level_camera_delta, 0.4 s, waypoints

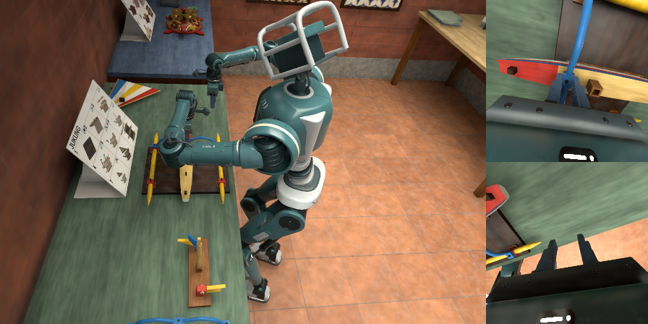R -54 922 1314, 1 100 1, 4 -1 100, 40. L -153 970 1097, 0 100 -1, 9 -1 -100, 19. Base. Camera 1062, 7 70 71, 100 -9 0

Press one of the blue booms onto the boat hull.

R500500500 L500500500500500500515 B500500500
